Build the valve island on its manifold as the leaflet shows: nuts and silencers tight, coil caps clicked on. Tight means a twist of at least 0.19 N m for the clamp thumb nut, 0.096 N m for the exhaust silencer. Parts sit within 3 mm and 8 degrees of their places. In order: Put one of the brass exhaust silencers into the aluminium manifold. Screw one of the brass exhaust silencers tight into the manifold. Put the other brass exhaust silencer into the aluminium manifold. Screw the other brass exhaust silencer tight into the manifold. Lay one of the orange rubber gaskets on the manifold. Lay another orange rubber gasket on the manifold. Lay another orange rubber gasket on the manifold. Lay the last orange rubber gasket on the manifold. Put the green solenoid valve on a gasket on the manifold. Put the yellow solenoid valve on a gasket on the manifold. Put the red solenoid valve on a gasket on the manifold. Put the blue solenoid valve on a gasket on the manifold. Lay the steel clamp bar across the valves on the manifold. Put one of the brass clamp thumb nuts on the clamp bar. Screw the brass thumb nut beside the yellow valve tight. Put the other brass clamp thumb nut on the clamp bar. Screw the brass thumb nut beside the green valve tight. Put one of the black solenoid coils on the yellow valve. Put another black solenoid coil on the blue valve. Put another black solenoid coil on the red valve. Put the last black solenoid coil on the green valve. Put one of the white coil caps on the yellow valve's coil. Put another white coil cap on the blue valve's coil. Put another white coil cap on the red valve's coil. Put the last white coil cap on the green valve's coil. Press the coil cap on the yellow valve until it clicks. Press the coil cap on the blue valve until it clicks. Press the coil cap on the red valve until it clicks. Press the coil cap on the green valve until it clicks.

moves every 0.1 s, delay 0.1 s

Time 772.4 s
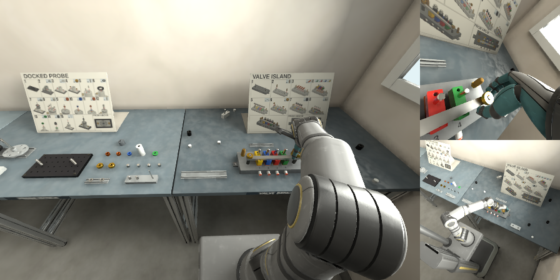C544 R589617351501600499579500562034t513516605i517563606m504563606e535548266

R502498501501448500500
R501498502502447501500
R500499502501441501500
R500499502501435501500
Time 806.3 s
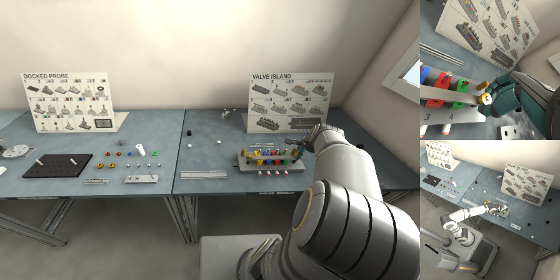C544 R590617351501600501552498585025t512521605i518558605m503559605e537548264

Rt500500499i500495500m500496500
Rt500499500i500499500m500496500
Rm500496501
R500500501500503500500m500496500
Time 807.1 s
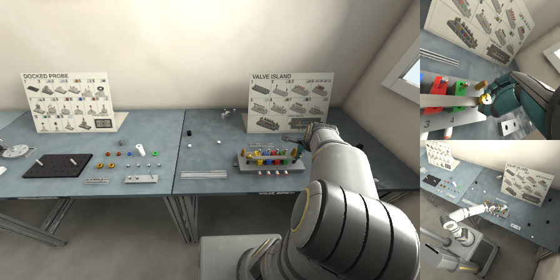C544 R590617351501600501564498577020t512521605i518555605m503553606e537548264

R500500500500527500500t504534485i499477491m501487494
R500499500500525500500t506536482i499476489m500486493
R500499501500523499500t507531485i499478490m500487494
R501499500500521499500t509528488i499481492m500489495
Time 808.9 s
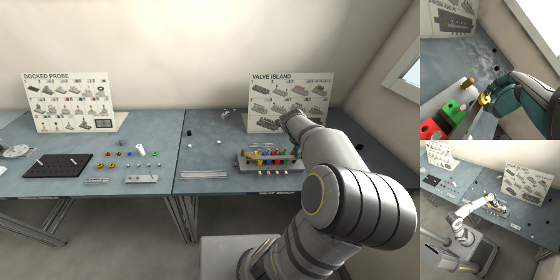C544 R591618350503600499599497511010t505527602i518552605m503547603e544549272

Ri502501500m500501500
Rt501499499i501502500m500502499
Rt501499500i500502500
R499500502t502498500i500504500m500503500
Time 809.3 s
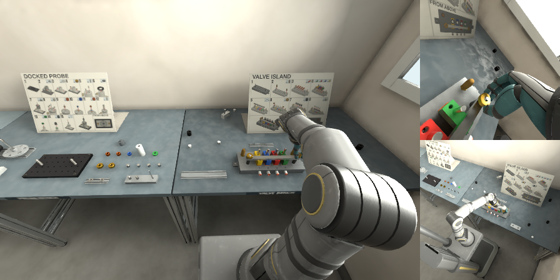C544 R591617350503600499599497511015t503524603i519554605m503550604e544549272

Rt506491501i500509500m500512501
Rt509490501i499507500m501514501
Rt509492501m501512501
Rt504498501m500504501
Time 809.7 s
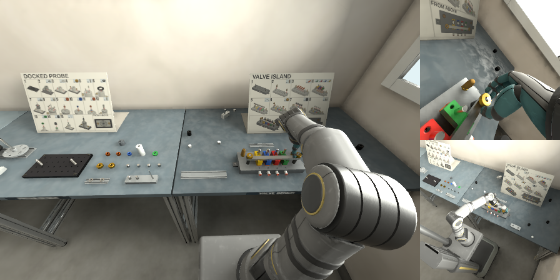C544 R591617350503600499599497511031t508517603i519562605m503560604e544549272

R500500500500486501500m500499501
R500500500500468501500
R500500499500453501500t500501500
R500500500501446500500
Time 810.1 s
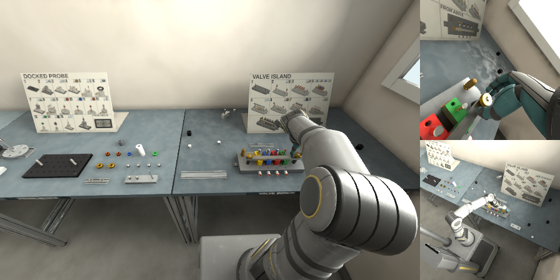C544 R590618350502600499597499524036t512515604i518563605m504563605e542548270

R501499501501446500500
R502499501501447500500
R502498502501455499500
R502499502502470499500
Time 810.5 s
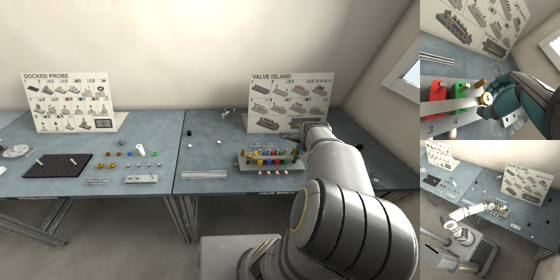C544 R590618351501600500565500576035t512515604i518563605m504563606e537548264

R501499502
hold
Rt500504500i500496500m500495499
hold
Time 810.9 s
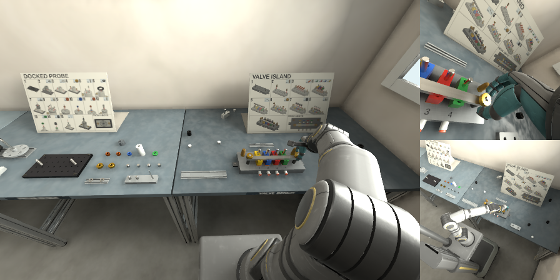C544 R590617351502600502543497590035t512516604i518563605m504562606e538548264

Rm500495500
Rt500504500i500496500m500496500
Rm500496500
Rt500504500i500496500m500495500
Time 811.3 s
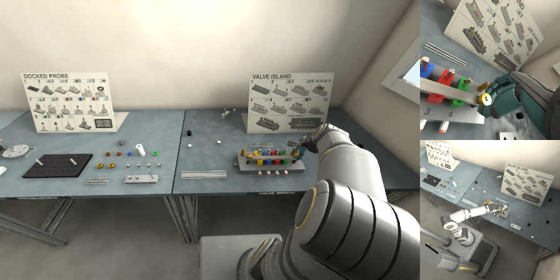C544 R590617351502600502543497590026t513519604i518559605m504557605e538548264

Rt500499500i500496500m500496500
Rm500496500
Rm499500500
R500500500t501513497i500494498m500497498
Rt503526492i499486495m500493497
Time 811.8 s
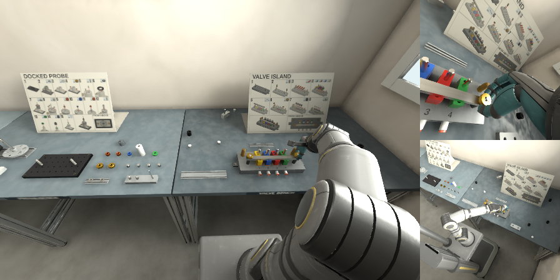C544 R590617351502600502544497590022t512519604i518554605m503553605e538548264

Rt503529489i499484493m501491496
R500500501500503500500t503528489i499483493m501490496
R501500501500512500500t502528489i499482493
R500500500499521500500t502529488i499481493m500490496
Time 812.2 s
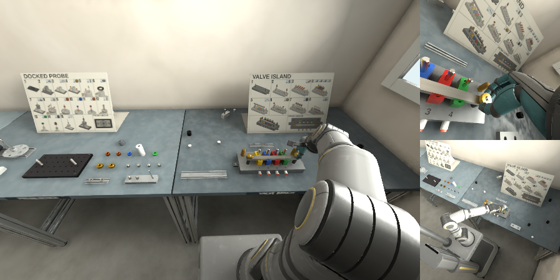C544 R590617351502600502545498589017t513523604i518553605m504552605e538548264

R500500500499527500500
R500500500500529500500t504530487i499481492m500489495
R501500500500528500500t507532486i498480491m501488495
R502499500500526500500t509534483i497478489m501486493
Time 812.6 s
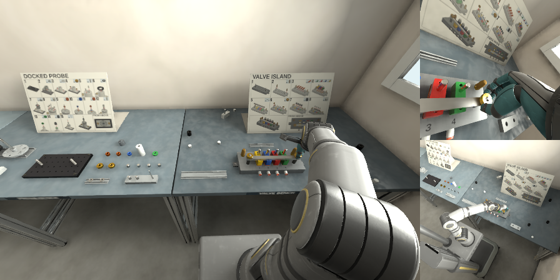C544 R590617351502600501569498572016t508524604i520552605m503552605e537548264

R502499500500523500500t510535482i498478489
R502499498500521500500t512536482
R502499499501519500500t513535482
R502499499500519500500
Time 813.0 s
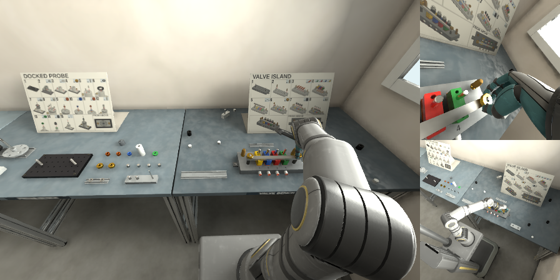C544 R591617351502600500585498552014t506525603i518552604m501550604e537548266

R500499501500518500500t514532484i499479490m502491496
R499499501500518500500t514535482i499477489m502490496
R499499501500518500500t515535482
R498498503500516500500m501493497
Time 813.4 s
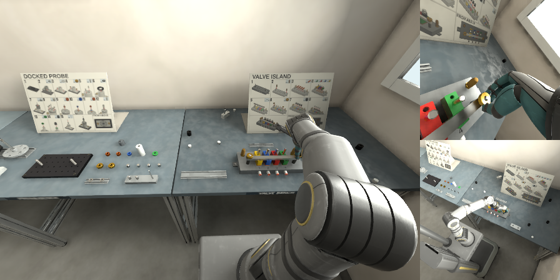C544 R591617350502600500594498533011t507526603i516553604m503546603e540548268

R498499504500511500500t515534482i500476488m501495497
hold
hold
hold
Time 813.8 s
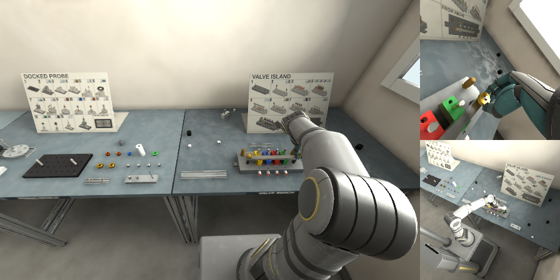C544 R591617350502600500598498521011t506526603i517553604m503546603e542548270

Rt515530486i499479491
Rt507513496i500491497m500498499
Rt500499500i499500500m500501500
Ri498501500
Rt501499500i499502500m500502500
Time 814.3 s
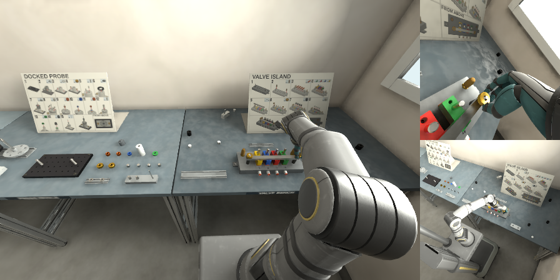C544 R591617350503600500598498521013t506525603i519553605m503547603e542549270

Rt502499500i499502500m500502500
Rt502496500i499504500m500504500
Rt505491500i500510500m500513500
Rt508490501i500509500m501515500
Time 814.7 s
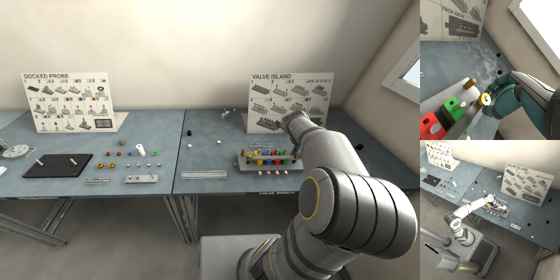C544 R591617350502600500598498521019t505522603i517556605m503551604e542549270

Rt506494501i500505500
R500500500500498500500t503499501i500499500m501504501
R500500500500484500500i500498500m500499501
R500500500499466501500
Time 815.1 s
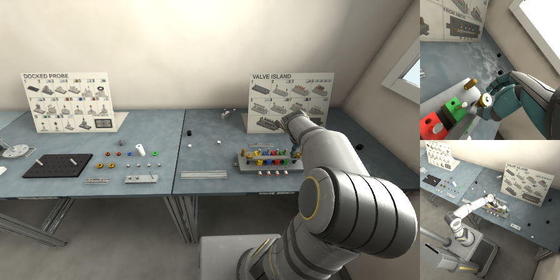C544 R591617351502600500597498522037t512514604i517563605m504565605e541548270

R500500499499453501500
R500500500500449500500m500499500
R501499500501450500500
R502499501501451500500
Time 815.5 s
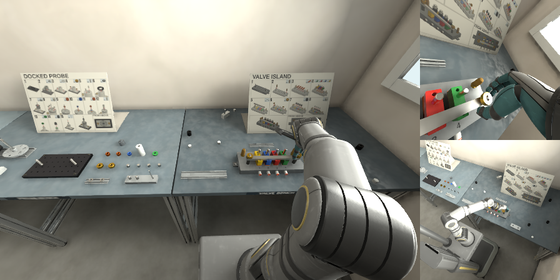C544 R590618351501600499574500567035t512515604i517562605m503563605e537548264

R502499501501455500500
R502500502502468499500
hold
R500500501501494500500
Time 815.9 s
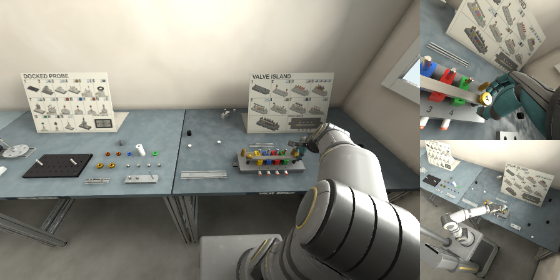C544 R590617351501600501539499592035t512515604i517562605m504563605e539548264

R500500500t500503500i500498500m500497500
Rt500505500i500496500m500495500
hold
Rt500504500i500496500m500495500
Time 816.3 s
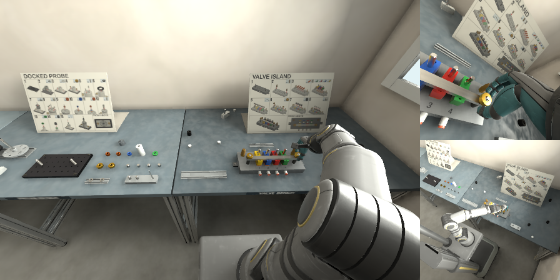C544 R590617351501600502534498594031t512517604i517561605m504561605e539548264

Rt500504500i500496500m500495500
Rt500504500i500496500m500495500
Rt500504500i500496500m500495500
Rt500499500i501500500m500495500
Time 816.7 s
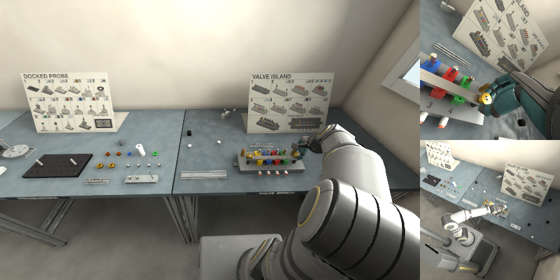C544 R590617351501600502534498594022t512521604i517556605m504555605e539548264

Rt501508498i500495499m500498499
Rt503523492i499486495m500494497
Rt504534485i499479492m500490495
Rt503527489i499484494m500492496
R500499501500502500500t504527489i499482493m501491496
R500499501500510500500t505530487i499479492m501491496
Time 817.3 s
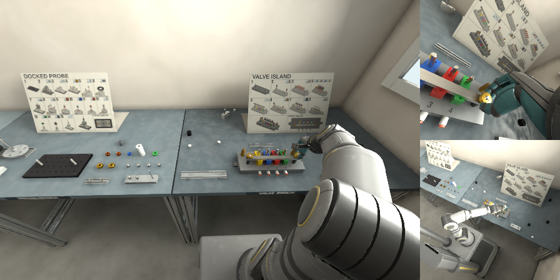C544 R590617351501600502534498594016t512525604i518555605m503552604e539548264

R500499501500520500500t505532485i499478491m501490496
R500500501500527500500t506534483i498477490m501489495
R499500501500529500500t507536481i497476489
R500500501500528500500m501488495
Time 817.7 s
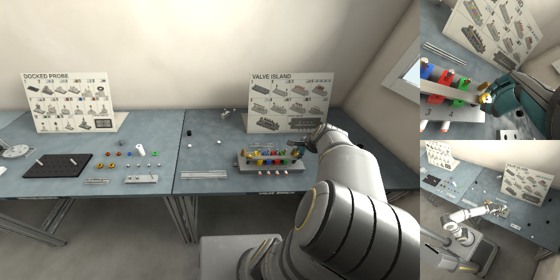C544 R590617351501600501550498587016t509525604i517554605m503552605e538548264

R500500502500526500500
R500500502500523499500t512535482m500487494
R501500501500521499500
R501499501500519500500t517535481
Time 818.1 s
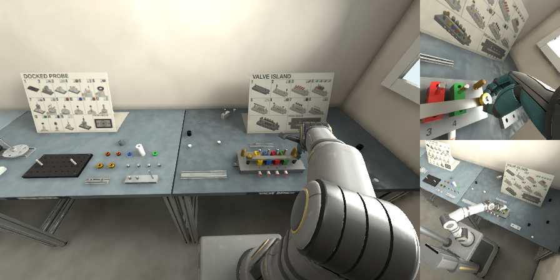C544 R590618351502600501573498568014t504526603i520552605m504553605e537548264

R501499500500519500500
R501499500500519500500t520535481
R501499500499519500500
R501499500499519500500t521535480m500486493
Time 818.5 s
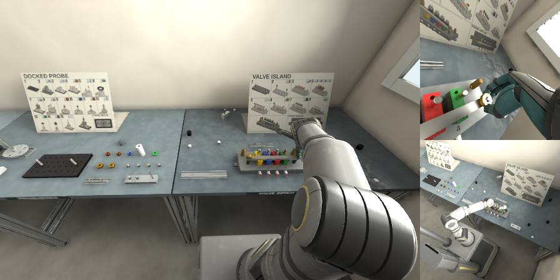C544 R591618351502600501588498548013t503527603i520551605m504552605e538548267

R499499502500517500500t520535480i497477488m500491495
hold
R497499505501505500500t511531484i498479490m500495498
Ri499478489m500499500
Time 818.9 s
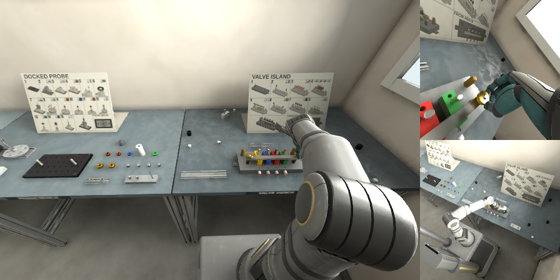C544 R591618350502600500595498532004t506531602i518552604m504543600e540548269

hold
Rt510520488i501477489m500492497
R493499506t510518490
Rt509514493i500482492m501492497
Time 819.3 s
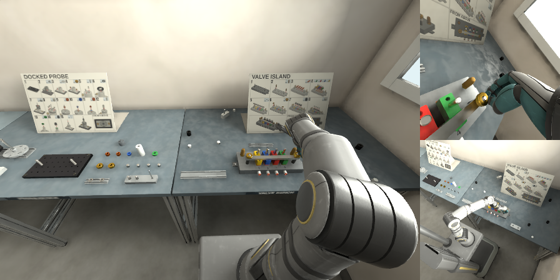C544 R592618350503600500595497531000t506543597i517549603m503547603e540548269

Rt507498502i499496498m501502500
Rt503478507i501511502m500511501
Rt503472507i502515502m500512501
Rt504466507i502516501m500510500
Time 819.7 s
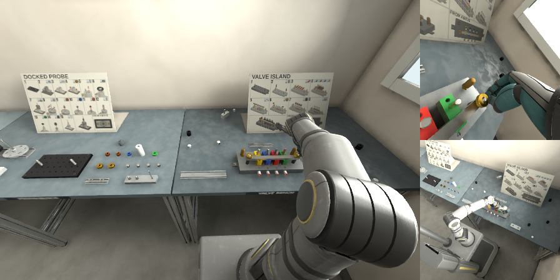C544 R592618350503600500595497531000t506545597i516550604m503552605e540548269

Rt508461507i501508500m500506500
Rt511459506i500502500
Rt515460504
Rt511483500
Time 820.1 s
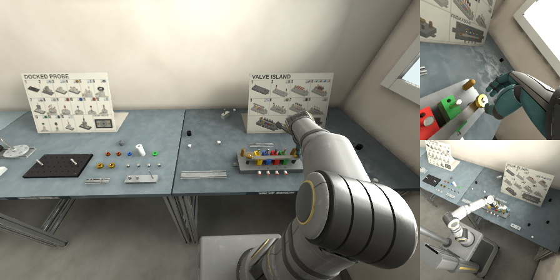C544 R591616351503600500595497532032t508518603i518563605m503562605e540548269

Rt501507500
Rt497515501
Rt496514501
hold
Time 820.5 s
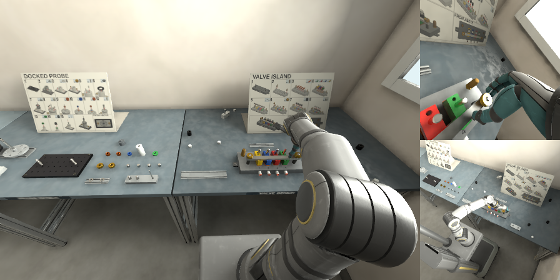C544 R591617351502600500595498532042t515508604i518562605m503562605e540548269

Rt499504500
hold
hold
hold
R495488501500495500500t499497500i500503500m500503500
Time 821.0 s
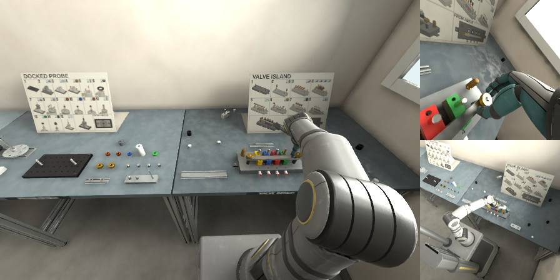C544 R591617351502600500595498532034t513516605i518562605m503562605e540548269

R487477502500488500500
R471473505500474500500
R455477509500462500500t500499500
R444486513499454500500
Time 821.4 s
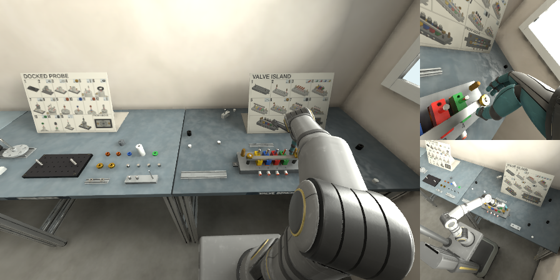C544 R583610352502600501585498553040t513513605i518565605m503565605e534548263

R439492516500452500500
R437498518500454501500
R436500519500457501500
R435501520500461501500
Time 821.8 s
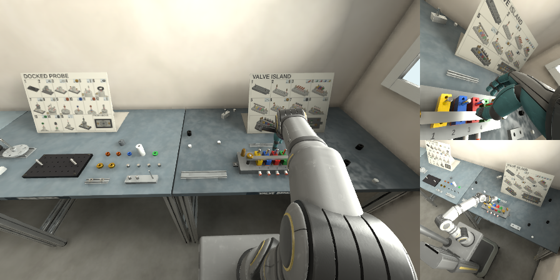C544 R564608358502600501551498586040t513513605i518565605m503565605e531548259

R435502522500465501500
R436505524500469501500
R437507526500473501500
R437509526500476501500
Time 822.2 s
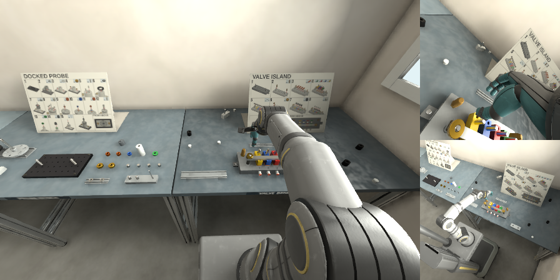C544 R543609365502600502513498599040t513513605i518565605m503565605e534548260

R438508527500479501500
R438507527500482501500
R439507528500485501500
R440507530500487501500
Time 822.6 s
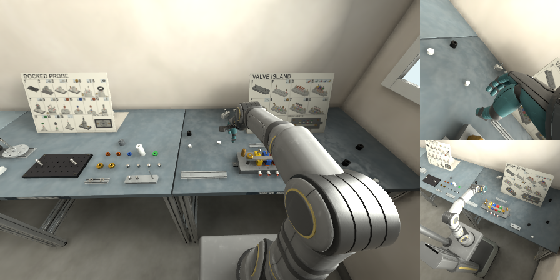C544 R522612374501600502489498599040t513513605i518565605m503565605e537548270

R442508532500490500500
R443508534501492500500
R443509535501494500500
R443510536501495501500
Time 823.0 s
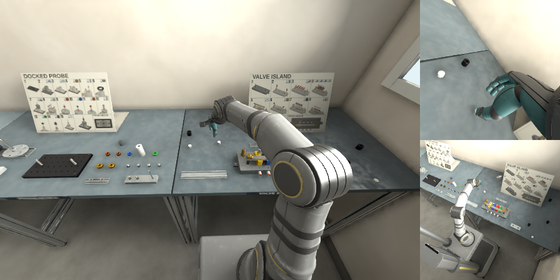C544 R502614385501600502477499597040t513513605i518565605m503565605e539552285

R443513536501496501500
R446514536
R451513534
R460511529
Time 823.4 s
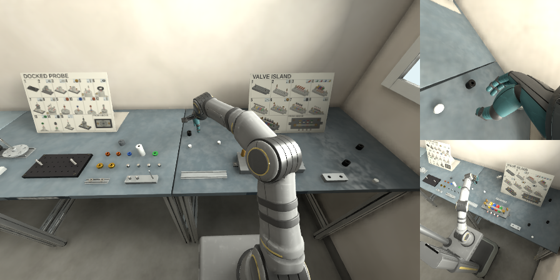C544 R483618397500600502473498596040t513513605i518565605m503565605e533562302

R470508522
R483505513
R492502506
hold
